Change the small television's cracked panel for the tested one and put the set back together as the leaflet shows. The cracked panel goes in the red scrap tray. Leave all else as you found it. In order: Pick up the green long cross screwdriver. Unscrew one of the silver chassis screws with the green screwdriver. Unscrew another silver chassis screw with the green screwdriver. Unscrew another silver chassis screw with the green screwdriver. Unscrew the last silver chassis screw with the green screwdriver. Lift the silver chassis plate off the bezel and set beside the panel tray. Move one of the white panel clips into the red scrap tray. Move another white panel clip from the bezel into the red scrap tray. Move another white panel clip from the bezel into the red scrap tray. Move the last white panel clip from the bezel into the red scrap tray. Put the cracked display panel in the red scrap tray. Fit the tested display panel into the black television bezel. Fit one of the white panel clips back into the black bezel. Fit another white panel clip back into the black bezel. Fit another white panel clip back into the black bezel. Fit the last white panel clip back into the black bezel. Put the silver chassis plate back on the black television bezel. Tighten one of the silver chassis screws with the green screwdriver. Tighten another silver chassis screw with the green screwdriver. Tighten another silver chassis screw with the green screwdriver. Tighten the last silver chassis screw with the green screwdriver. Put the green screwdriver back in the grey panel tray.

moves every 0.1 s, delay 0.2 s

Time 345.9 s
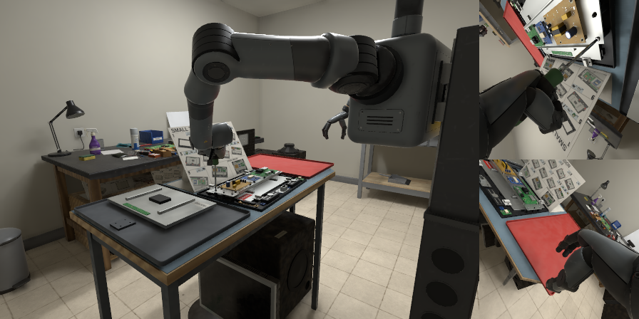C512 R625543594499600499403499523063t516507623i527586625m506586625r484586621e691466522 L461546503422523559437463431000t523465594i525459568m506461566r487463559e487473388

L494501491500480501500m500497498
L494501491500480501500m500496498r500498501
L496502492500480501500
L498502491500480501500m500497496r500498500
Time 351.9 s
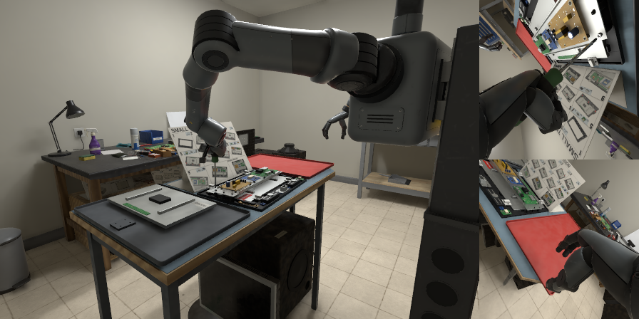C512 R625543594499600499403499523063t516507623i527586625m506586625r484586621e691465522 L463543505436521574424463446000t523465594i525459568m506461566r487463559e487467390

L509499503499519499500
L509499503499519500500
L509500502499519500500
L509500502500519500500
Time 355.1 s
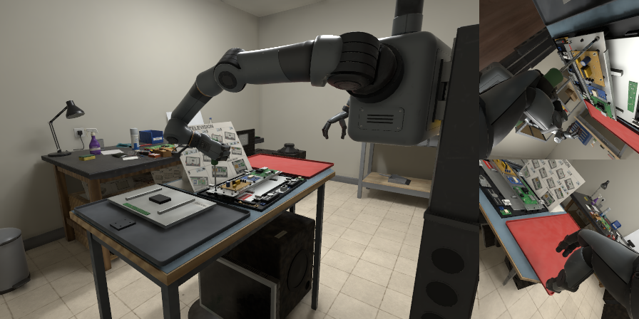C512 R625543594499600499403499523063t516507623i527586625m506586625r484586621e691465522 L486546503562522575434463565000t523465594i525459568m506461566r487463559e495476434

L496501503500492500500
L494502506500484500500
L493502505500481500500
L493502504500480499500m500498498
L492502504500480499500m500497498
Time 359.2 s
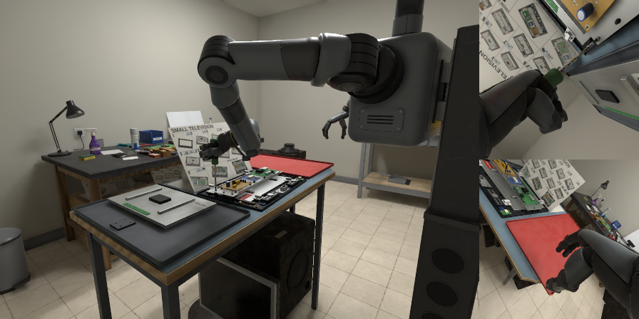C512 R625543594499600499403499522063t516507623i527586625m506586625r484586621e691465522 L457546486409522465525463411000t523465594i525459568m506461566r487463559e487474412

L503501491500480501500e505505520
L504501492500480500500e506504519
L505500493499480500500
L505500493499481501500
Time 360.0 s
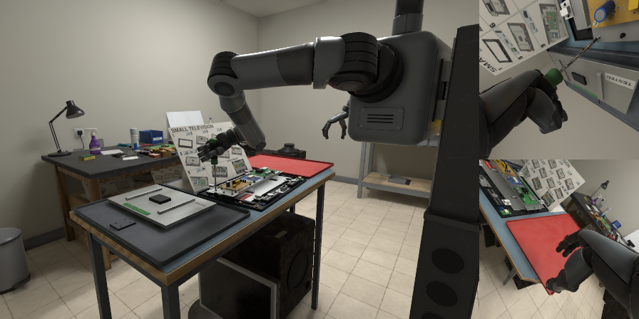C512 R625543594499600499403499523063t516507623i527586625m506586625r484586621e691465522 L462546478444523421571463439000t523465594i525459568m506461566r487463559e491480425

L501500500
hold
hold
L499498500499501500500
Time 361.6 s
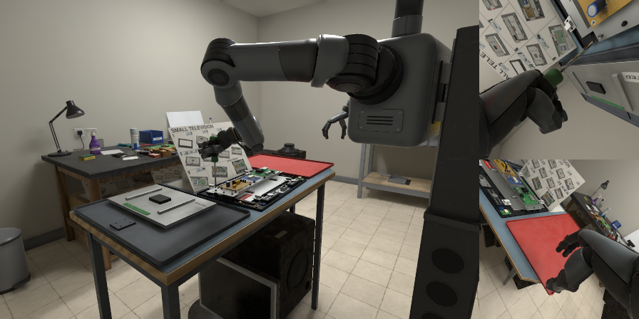C512 R625543594499600499403499523063t516507623i527586625m506586625r484586621e691466522 L458544484416522451539463416000t523465594i525459568m506461566r487463559e488473416

L498500508501519500500m500498496
L499501507501519499500m500498495r500500499
L500501507500519499500
L500500508500519500500
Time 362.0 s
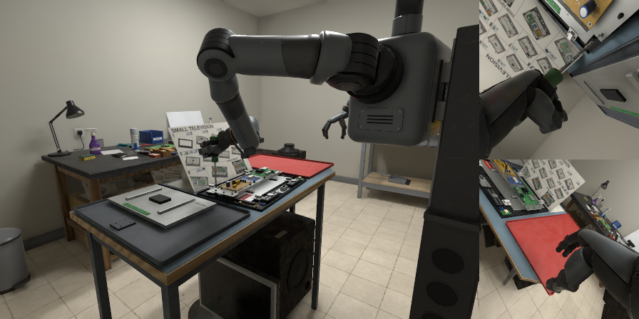C512 R625543594499600499403499522063t516507623i527586625m506586625r484586621e691465522 L456543489405521477514463408000t523465594i525458568m506459566r487462560e487470409

L501500508500519500500
L501500508500519499500e500495483
L502500508500519499500e500496483
Re501502500 L502500508501519500500e501499484
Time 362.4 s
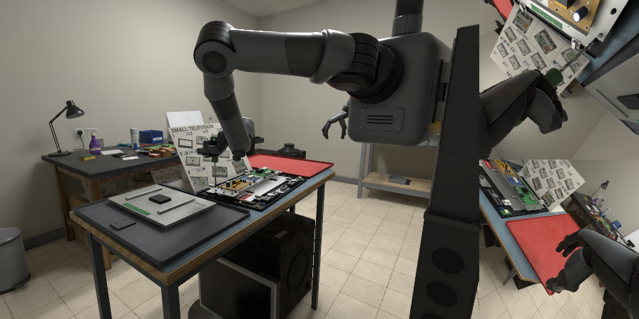C512 R625543594499600499403499522063t516507623i527586625m506586625r484586621e691465522 L457544493402522505487463408000t523465594i525459568m506460566r487462560e486468401

L502501507501519500500
L503500508500519499500
L503499508500519499500
L504499507500518500500
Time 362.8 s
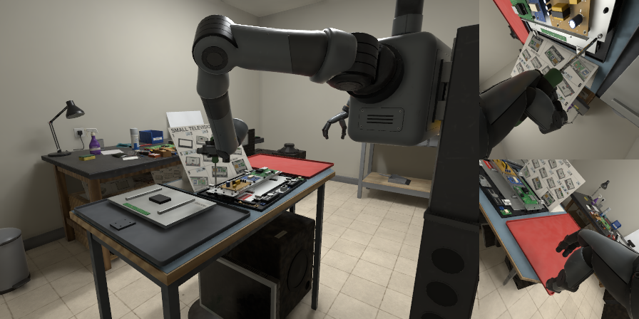C512 R625543594499600499403499523063t516507623i527586625m506586625r484586621e691466522 L458544498408522532462463415000t523465594i525459568m506460566r487462560e486468394

L505500506500518500500
L505499506501516499500
L503500503500512499500
L501500502499509500500
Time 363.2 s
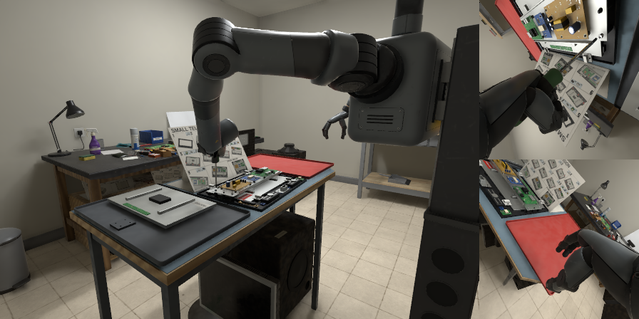C512 R625543594499600499403499523063t516507623i527586625m506586625r484586621e691466522 L461544502420521557440463429000t523465594i525459568m506460566r487462560e487472387

L501500503500508500500e499482512
L503499504500508499500m500500497e499476518
L506500504499512499500m500500496r500500499e501470523
L506500504499516500500m500500495
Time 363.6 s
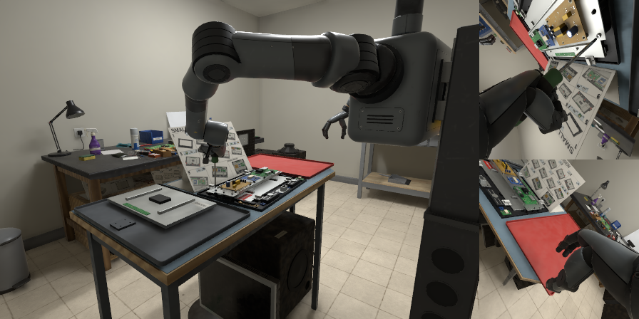C512 R624543594499600499403499523063t516507623i527586625m506586625r484586621e691465522 L462544504430521568430463439000t523465594i525459568m506460566r487462560e487472387

L507500503499518500500m500500494
L509500503499519499500m500499493r500500498
L509500503499519499500
L508500503499519500500
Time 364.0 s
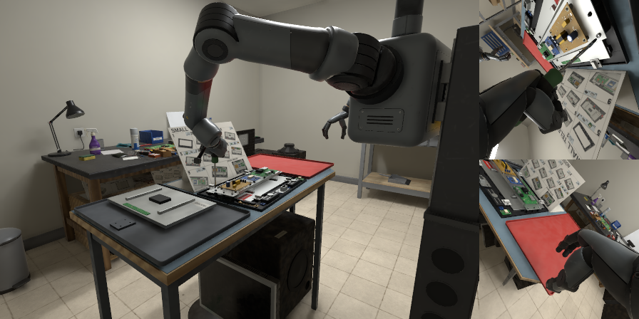C512 R625543594499600499403499523063t516507623i527586625m506586625r484586621e691466522 L465544506447521582418463456000t523465594i525459568m506460566r487463559e487461396

L507499502500519500500
L508499501500519500500
L508500500500519500500
L509500500500519500500
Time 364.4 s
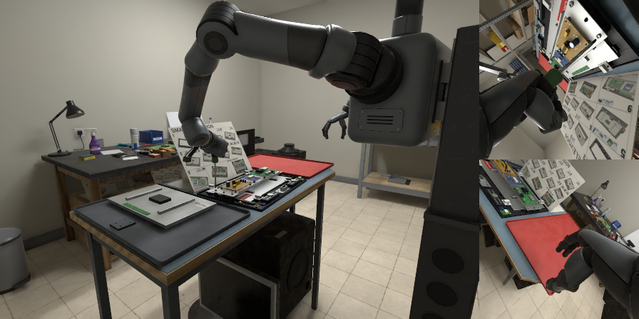C512 R625543594499600499403499523063t516507623i527586625m506586625r484586621e691466522 L470544508473522594409463482000t523465594i525459568m506461566r487463559e488459405

L509501499499518500500
L509500499499518500500
L509499498500519500500
L509499498500519500500
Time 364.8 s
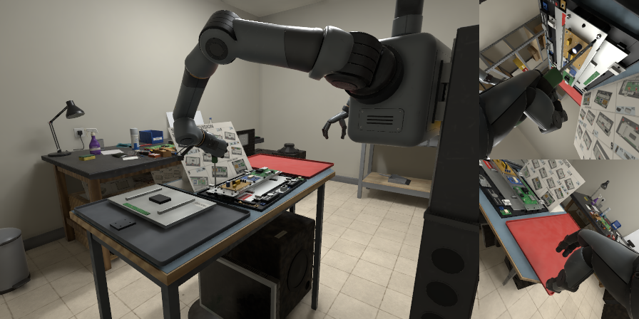C512 R625543594499600499403499523063t516507623i527586625m506586625r484586621e691466522 L475544508501522598408463509000t523465594i525459568m506461566r487463559e489461412

L508500498500519500500
L507500498500519500500e505513523
L507500497500518500500e507512524
L508501495500518500500
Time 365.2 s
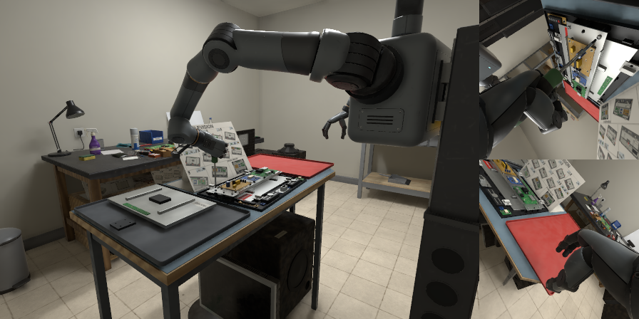C512 R625543594499600499403499523063t516507623i527586625m506586625r484586621e691466522 L480544507529522593414463535000t523465594i525459567m506461566r487463559e490465420

L508501494500519500500
L507500494500519500500
L505500496500512500500
L502500499
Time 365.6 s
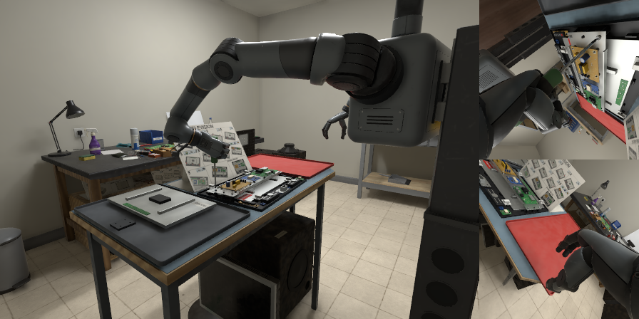C512 R625543594499600499403499523063t516507623i527586625m506586625r484586621e691466522 L484544504554522581427463558000t523465594i525459567m506461565r487463559e493472430

L500500500500501500500
hold
hold
L501501500
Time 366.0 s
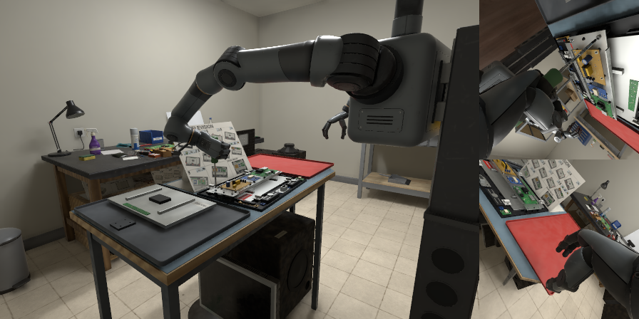C512 R625543594499600499403499523063t516507623i527586625m506586625r484586621e691466522 L486544503563522575434463566000t523465594i525459567m506461565r487463559e495475434

L501502500500500501500
L501502500
L501502499500500501500
L500502499
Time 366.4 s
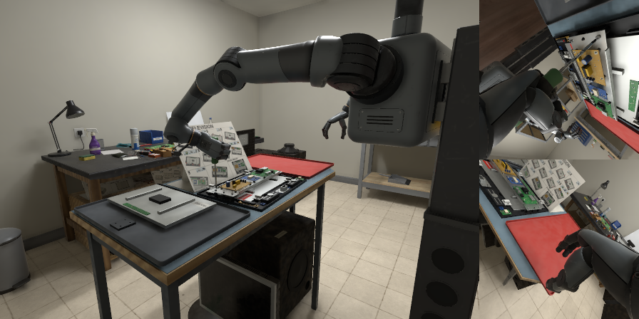C512 R625543594499600499403499523063t516507623i527586625m506586625r484586621e691466522 L486545503563522575435463566000t523465594i525459567m506461565r487463559e495475434

L499502499
hold
hold
hold
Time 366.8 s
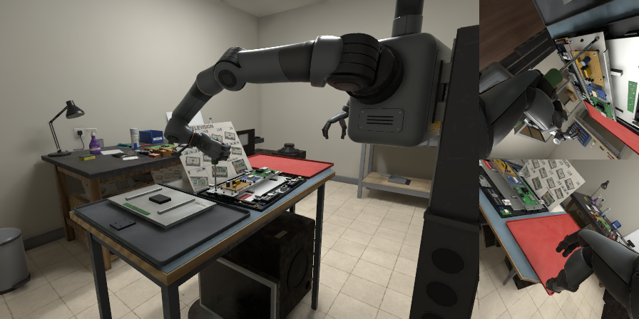C512 R625543594499600499403499522063t516507623i527586625m506586625r484586621e691466522 L486546503562523575435462566000t523465594i525459567m506461565r487463559e495475434

L497500503500492500500
L494501505500484500500
L494501505500481500500
L494501504499480500500
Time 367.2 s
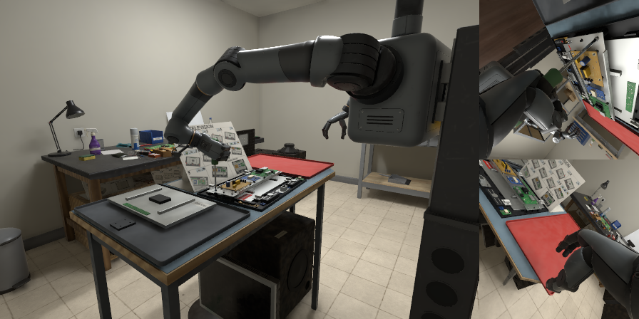C512 R625543594499600499403499523063t516507623i527586625m506586625r484586621e691466522 L485546504559523578432462563000t523465594i525459567m506461565r487463559e494474433

L493501504500481500500
L492501504500481500500
L492501503500481500500
L491501503500481500500m500498499r500499501
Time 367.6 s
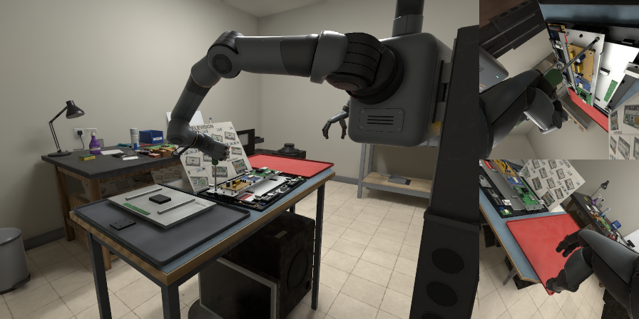C512 R625543594499600499403499523063t516507623i527586625m506586625r484586621e691466522 L481546507534523591417462541000t523465594i525459567m506461565r487463559e491467425

L491501502500481500500m500497498r500498502
L491501501501481500500m500496498
L490502500501481500500
L490502499500481499500m500497497
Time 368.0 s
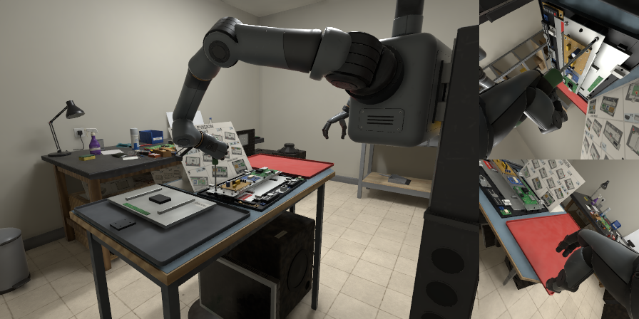C512 R625543594499600499403499523063t516507623i527586625m506586625r484586621e691466522 L476546508506524597409462515000t523465594i525459568m506460566r487462559e490461418

L491502499500481499500m500498495
L491502498501481500500
L492502497501481500500
L492502497500481500500
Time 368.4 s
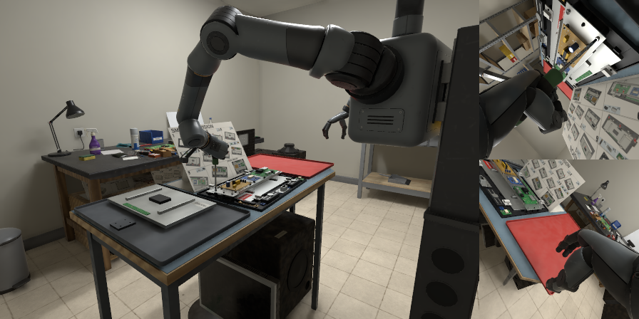C512 R625543594499600499403499523063t516507623i527586625m506586625r484586621e691466522 L471546509478524595408463488000t523465594i525458568m506459566r487462560e489458411

L491502496500481500500m500501497r500502499
L491502496501481500500m500501496
L492501495501481500500m500501495r500503498
L493501495501481500500m500500494
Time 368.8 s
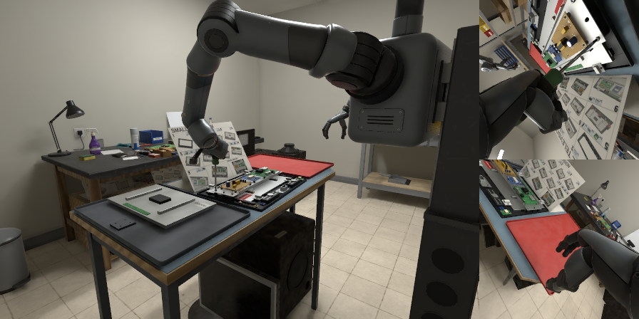C512 R625543594499600499403499523063t516507623i527586625m506586625r484586621e691466522 L467546507452524584415462462000t523465594i525459568m506459566r487462560e488458403

L494501495501484501500m500499493r500501499
L494501496501487501500r500499500e498532475
L495500497502489500500e500521486
L494500496502488500500
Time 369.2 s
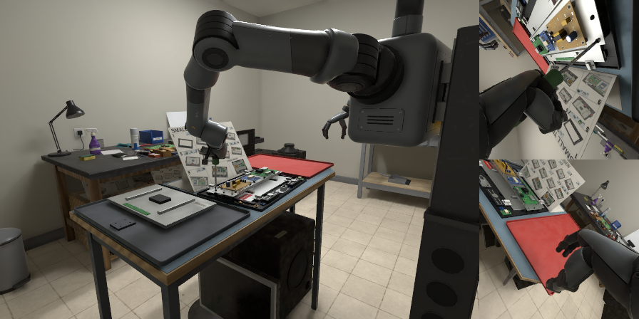C512 R625543594499600499403499522063t516507623i527586625m506586625r484586621e691466522 L463546504431524568429462441000t523465594i525459568m506461565r487464558e487469391

L494500495501485501500
L493500494501482501500
L493500492501481501500m500497499r500498501
L494500491500480501500m500496499r500497502
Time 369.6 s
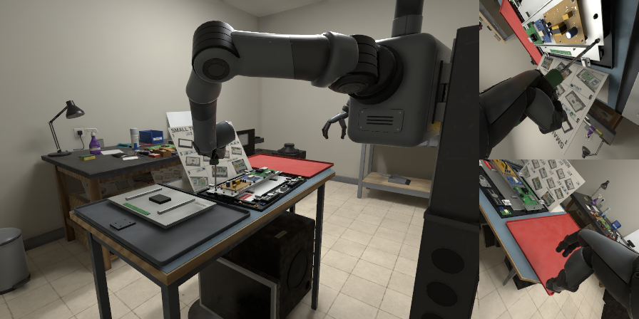C512 R624543594499600499403499522063t516507623i527586625m506586625r484586621e691466522 L461546502420524554440463429000t523465594i525459568m506461565r487463559e486472389

L495500492500480501500r500496502
L496501492500480501500m500496498
L497501491500479501500m500497496r500498500
L498501490499479500500m500499495r500499499e500500520
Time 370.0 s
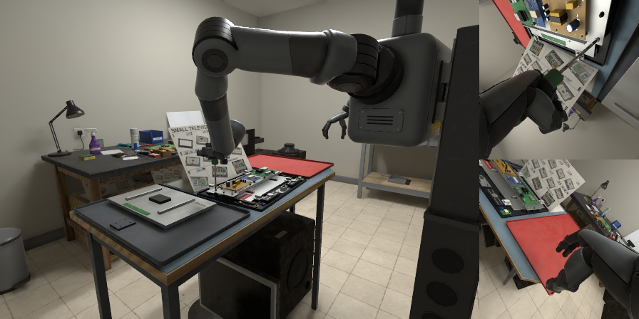C512 R625543594499600499403499523063t516507623i527586625m506586625r484586621e691466522 L458546498408524530463463415000t523465594i525458568m506459566r487462560e486469395

L499501490499480500500e500500519
L499501490500480501500e501503520
L498501490500480501500m500502497r500502499
L499501491499480501500m500502496
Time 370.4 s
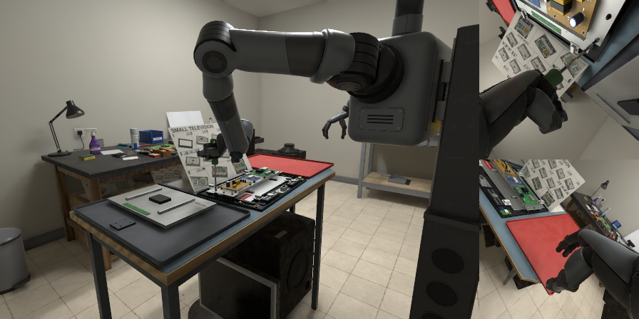C512 R625543594499600499403499523063t516507623i527586625m506586625r484586621e691465522 L457546493403524502489463408000t523465594i525458568m506459566r487462560e486469402

L501501491499480501500m500503494r500502499
L501500491500480501500m500501493
L501500491500479501500m500499493r500499499
L501500492499479501500r500497500
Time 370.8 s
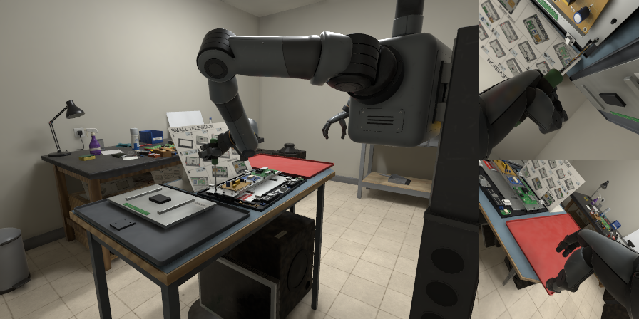C512 R625543594499600499403499523063t516507623i527586625m506586625r484586621e691466522 L457546488406524474515462409000t523465594i525459568m506461566r487464559e487471409

L502500491499480501500e504507520
L504500491500481501500e505503519
L505501492500481501500m500498499r500499500e506503521
L505501493499480501500m500496499
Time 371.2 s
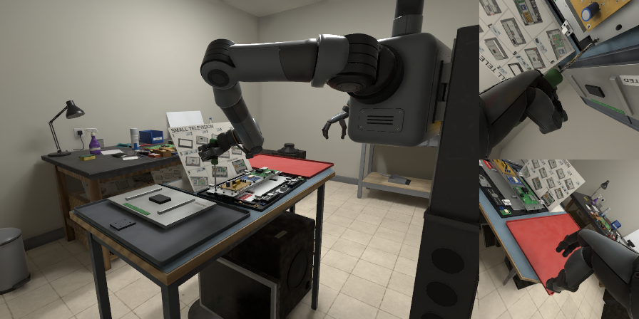C512 R625543594499600499403499523063t516507623i527586625m506586625r484586621e691465522 L458546483418524448542462417000t523465594i525459567m506461565r487463559e488475417

L506501494499480500500r500498500
L506501494499481500500m500496498
L505501494499481501500m500497497
L505501495500484501500m500498495r500498499
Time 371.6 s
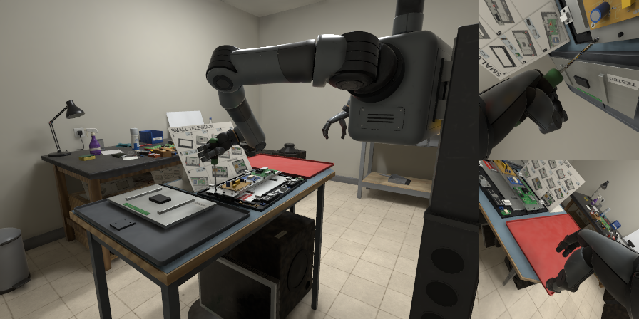C512 R625543594499600499403499522063t516507623i527586625m506586625r484586621e691465522 L461546478437524426564462433000t523465594i525459568m506459566r487463559e490477424

L503502497500491500500
L500501499499497500500
L500501500m500502497r500501500
Lm500503496r500501499
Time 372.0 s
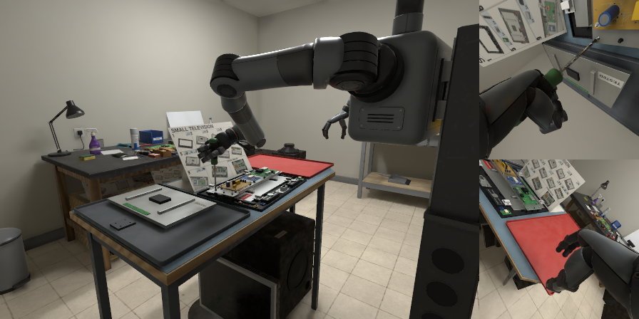C512 R625543594499600499403499522063t516507623i527586625m506586625r484586621e691465522 L464546476455524414577463449000t523465594i525459568m506459566r487462560e492481428

L499500501499501500500m500503494
L498497501499503501500m500502493
L497494502500507501500m500500493r500499499
L495494504500513500500m500499493r500498499
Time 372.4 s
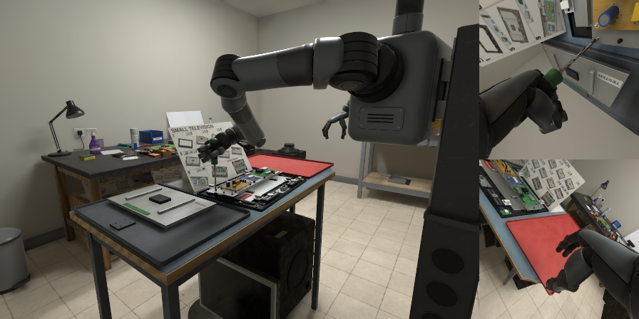C512 R625543594499600499403499523063t516507623i527586625m506586625r484586621e691465522 L464546476455524414577462449000t523465594i525459568m506461566r487463559e492481428

L494495505500517500500e496486489
L494498505500518500500
L495500506500519500500
L496500507500519500500
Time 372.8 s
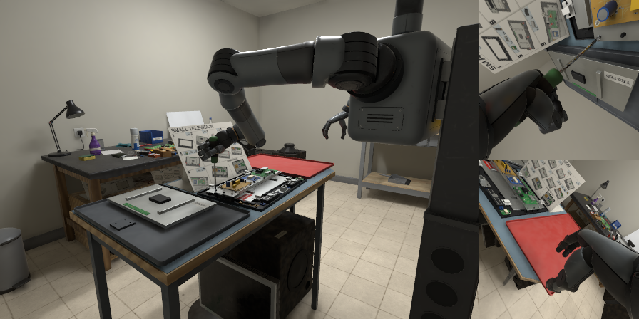C512 R625543594499600499403499523063t516507623i527586625m506586625r484586621e691465522 L462544478440523423567462436000t523465594i525459567m506461566r487463559e490477425

L496499507500519500500
L496499507501519500500
L497499507501519500500
L497500507500519500500e498490485
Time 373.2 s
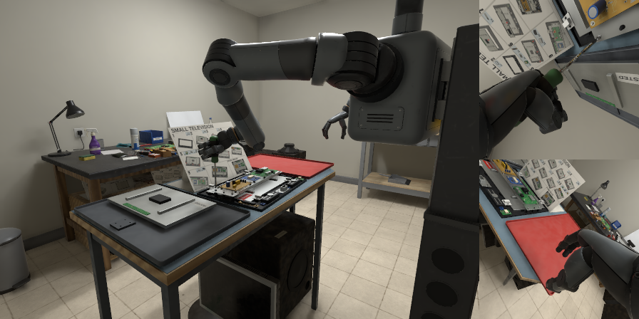C512 R625543594499600499403499522063t516507623i527586625m506586625r484586621e691465522 L459544482421523443546462420000t523465594i525459567m506461566r487463559e488473419

L498500508500519500500
L499500509500519499500
L499500509500519499500
L499501508500519500500
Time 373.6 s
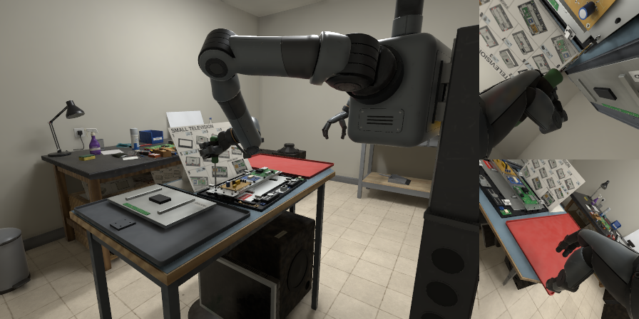C512 R625543594499600499403499523063t516507623i527586625m506586625r484586621e691466522 L457544486408523468522462410000t523465594i525459567m506461566r487463559e487469412

L499500508500518500500
L499500508500519500500
L500499509501519500500e500495484
L501500508501519499500
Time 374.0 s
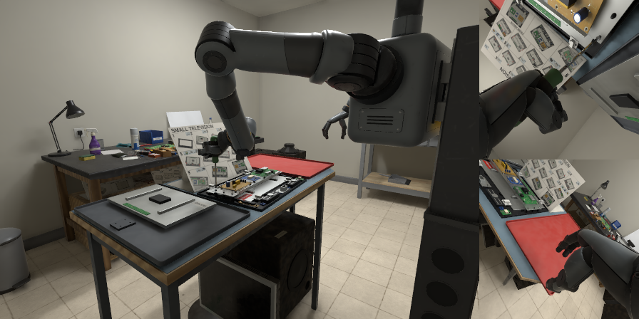C512 R625543594499600499403499523063t516507623i527586625m506586625r484586621e691466522 L457544492403523495496462408000t523465594i525459567m506461566r487463559e486468404

L502500507500519499500
L503500507500519500500
L504500507500519500500
L504500508500519499500
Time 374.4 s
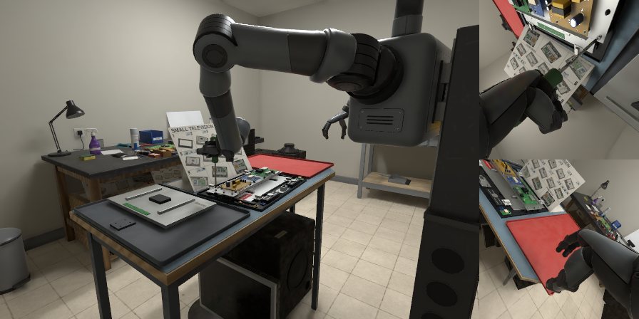C512 R625543594499600499403499523063t516507623i527586625m506586625r484586621e691466522 L457544496405523523469462413000t523465594i525459567m506461566r487463559e486467397

L504500507500519499500
L505499506500518499500
L507498506501517499500
L508498506501514499500m500498499r500500501
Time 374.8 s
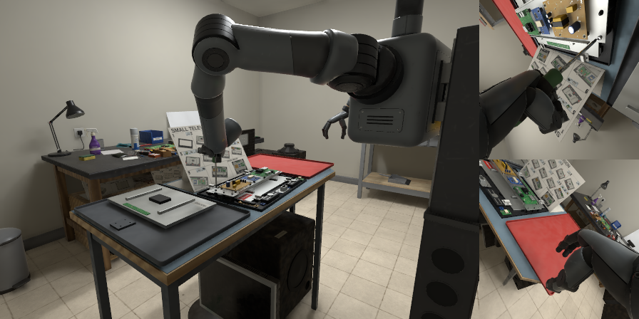C512 R625543594499600499403499522063t516507623i527586625m506586625r484586621e691466522 L460544501416523549446462425000t523465594i525459567m506461566r487463559e487469390

L501500502499508500500m500496498
L498500502499505500500m500496499e499492505
L500499503500506500500r500499500e499476515
L502500503500507500500m500497497r500499499e499473519
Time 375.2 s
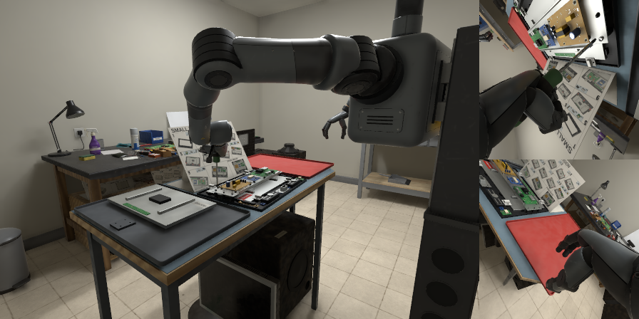C512 R625543594499600499403499523063t516507623i527586625m506586625r484586621e691466522 L462544503427523564432462437000t523465594i525459568m506461566r487463560e487477384

L504500503499509499500m500498495e501473520
L506499504500514499500e502471525
L508500503499518499500e503474527
L508498503499519500500m500501496r500501499e503480524
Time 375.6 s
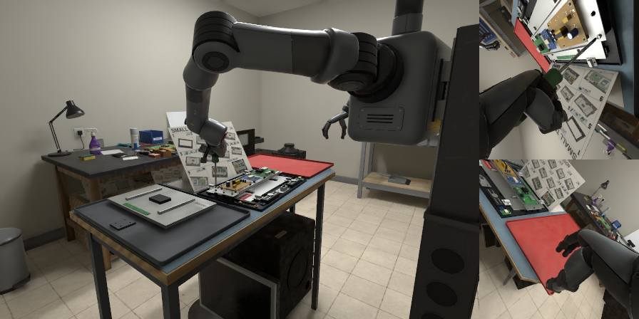C512 R624543594499600499403499522063t516507623i527586625m506586625r484586621e691465522 L463544505435522572426462445000t523465594i525459568m506459567r487462560e487467391

L508500502499519500500m500501494
L509500501499518500500m500501493r500501498
L509500501499518500500m500500492
L508500501500519500500r500499499
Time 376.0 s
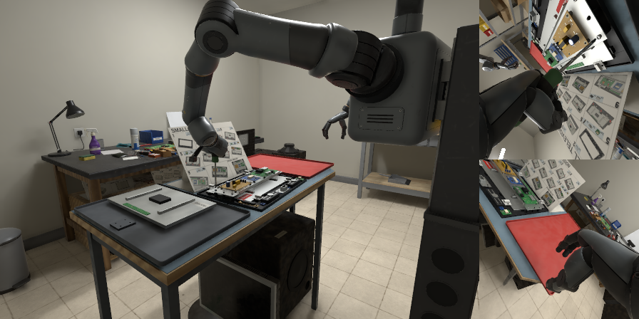C512 R625543594499600499403499523063t516507623i527586625m506586625r484586621e691465522 L468544507458523588413462468000t523465594i525459568m506460566r487463559e488458401

L508499501500519499500r500498500
L508500501500519499500
L508500500500519500500
L509500499500518500500
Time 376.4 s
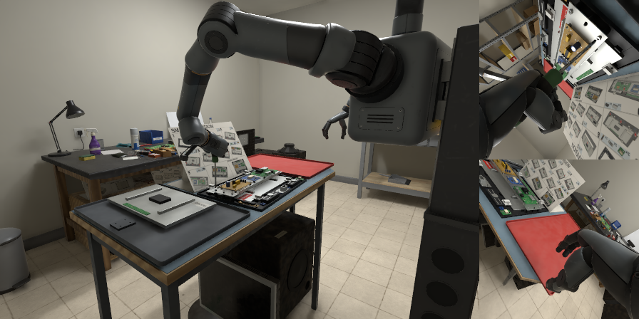C512 R625543594499600499403499522063t516507623i527586625m506586625r484586621e691465522 L472544507484523596408463494000t523465594i525459567m506461566r487463559e489458408

L509499498500518500500
L509499497500519500500
L509499497500519500500
L508500498500519500500
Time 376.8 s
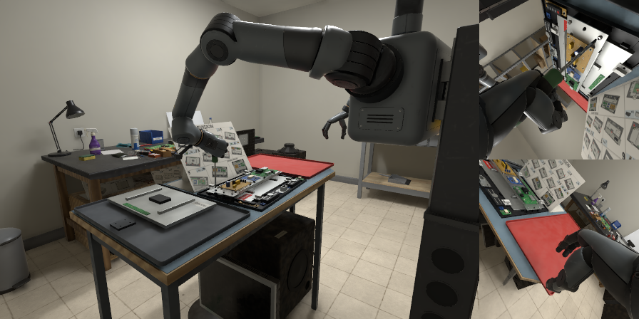C512 R625543594499600499403499523063t516507623i527586625m506586625r484586621e691465522 L477544507512523597409463520000t523465594i525459567m506461566r487463559e489461415

L507500498500519500500
L507501496500518500500e507513524
L507501495500518500500e510512526
L507500495500519501500
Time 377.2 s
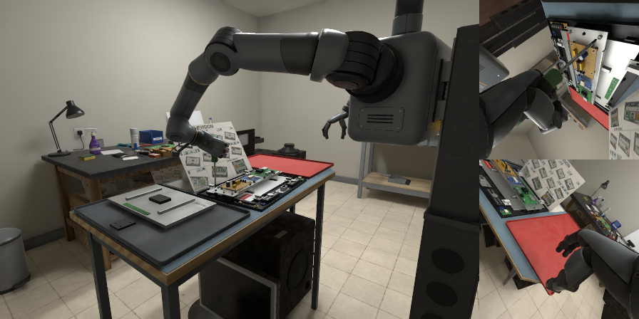C512 R625543594499600499403499523063t516507623i527586625m506586625r484586621e691465522 L482544506539523589419463545000t523465594i525459567m506461566r487463559e491467424

L506500496500515500500
L503500498500507500500
L501500500500502500500
hold
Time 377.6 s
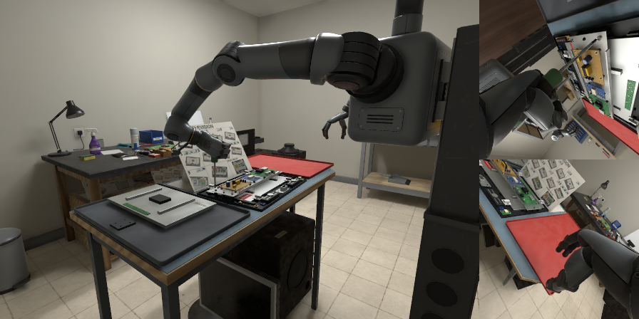C512 R625543594499600499403499523063t516507623i527586625m506586625r484586621e691465522 L486544503561523576434463565000t523465594i525459567m506461566r487463559e494473433

L500500499
hold
hold
L500501500
